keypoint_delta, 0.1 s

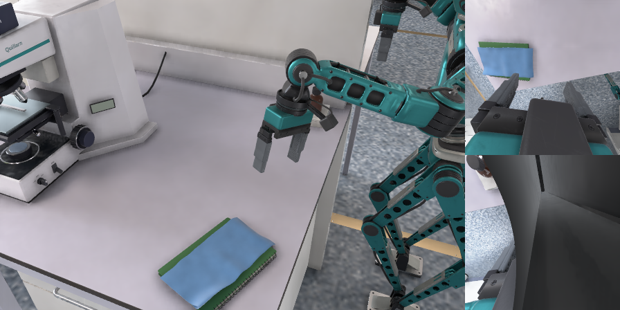R 456 507 1188, 0 100 0, 39 0 92, 94. L 92 547 703, -18 98 -11, 78 21 59, 94. Camera 716, 0 60 80, 100 1 0

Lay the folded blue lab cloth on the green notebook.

done
